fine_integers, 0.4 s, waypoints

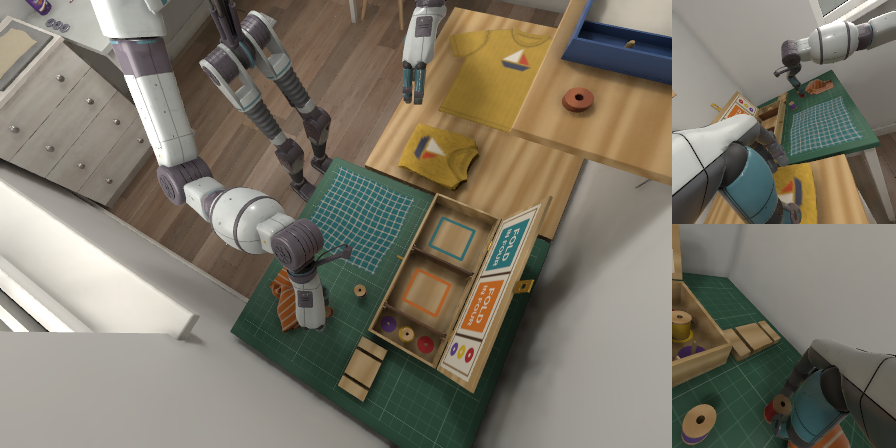R 704 -499 844, 0 1 -100, 54 -84 -1, 10, tips 21 37 153, 23 81 154, 9 54 85. L 564 82 1003, 4 -8 -100, -50 86 -9, 56, tips 21 -20 153, 30 -96 155, 6 -96 154. Base. Camera 878 -437 1666, -34 16 -93, 76 62 -17
70380,-49891,84413,-30083,-8734,-71,999,2133,3729,15271,2345,8140,15427,899,5394,8486,56407,8164,100309,-8078,30103,-1321,5578,2124,-1968,15305,2975,-9578,15455,598,-9593,15405,0,0,0

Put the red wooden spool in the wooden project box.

70876,-49678,88193,-30044,-8865,-64,0,2241,4817,14988,2490,7094,15162,900,5400,8020,56406,8163,100307,-8077,30103,-1321,5588,2082,-1984,15326,2972,-9532,15478,593,-9615,15452,10,15,2
